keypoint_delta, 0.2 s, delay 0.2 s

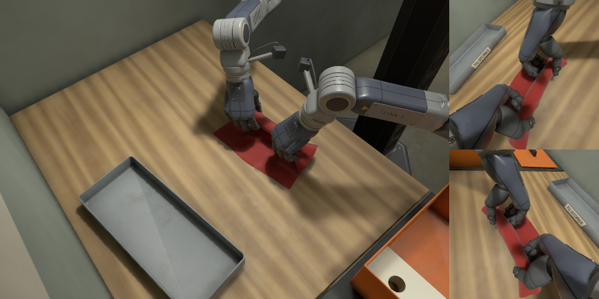R 47 713 613, 28 91 30, -15 35 -92, 19, tips 23 31 123, 22 70 127, 4 60 125, -13 55 122, -27 58 109. L 135 711 529, 27 91 30, 92 -34 21, 20, tips 22 -31 123, 20 -71 126, 4 -63 126, -12 -57 121, -28 -59 110. Base. Camera 1574, -4 81 58, 100 5 0

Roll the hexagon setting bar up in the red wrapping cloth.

R492514492501503490506493518t496524491i498475493m501493497r500500500l500499500 L493515492490503498517494505t497471488i500525493m500510496r500499500l500500500 B500500500
